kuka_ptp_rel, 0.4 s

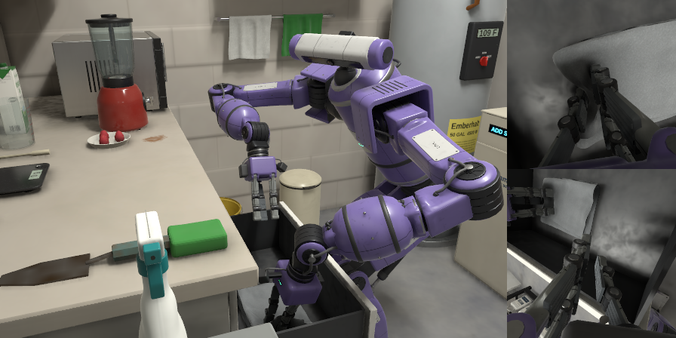R joints 112 57 -80 130 -113 53 -75, 460 112 751, 8 54 -84, 0 -84 -55, 14. L joints 24 89 -9 107 87 -54 -159, 517 394 613, 18 -22 -96, -4 -98 21, 12. Torso joints 238. Camera 805 1123 1327, -28 -88 -38, -95 30 -2

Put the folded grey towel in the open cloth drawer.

L: PTP_REL {A1 -2.81, A2 1.07, A3 2.50, A4 -1.72, A5 3.07, A6 0.95, A7 -3.44}
L: GRIP(76.3)
